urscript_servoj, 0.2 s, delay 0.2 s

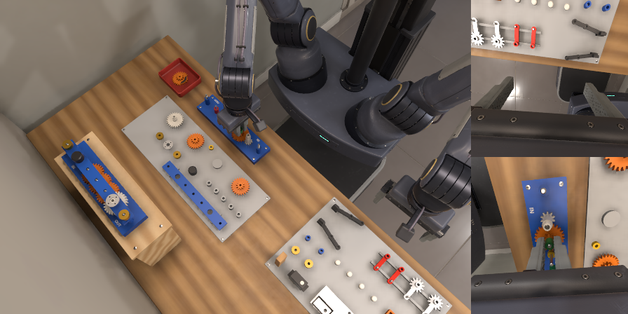R joints -18 21 9 108 -24 62 -48, 390 -97 51, 0 0 -100, 100 -5 0, 13. L joints 11 -4 1 98 -20 83 -8, 342 355 170, 0 0 -100, 0 -100 0, 110. Torso joints 381. Base. Camera 723 279 990, -26 -32 -91, -71 70 -4
servoj([-0.3060, 0.3723, 0.1591, 1.8875, -0.4191, 1.0872, -0.8307]) # right
rq_move(225) # right
servoj([0.1906, -0.0778, 0.0225, 1.7127, -0.3449, 1.4539, -0.1365]) # left
rq_move(0) # left
set_torso([0.381])
set_base([0.000, 0.000, 0.0000])

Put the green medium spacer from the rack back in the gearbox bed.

servoj([-0.3030, 0.3783, 0.1558, 1.8971, -0.4243, 1.0709, -0.8286]) # right
rq_move(233) # right
